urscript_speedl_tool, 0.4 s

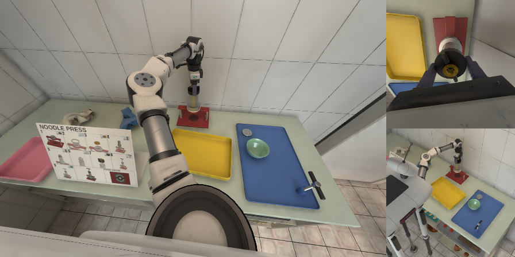R 4 428 646, 0 100 0, -10 0 100, 69. Base. Camera 1472, 0 77 64, 100 0 0

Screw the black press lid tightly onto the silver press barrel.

speedl(in_tool([0.000, 0.002, 0.003, 0.00, 0.00, 2.00]), a=5)
rq_move(111)
set_base([0.000, 0.000, 0.000])
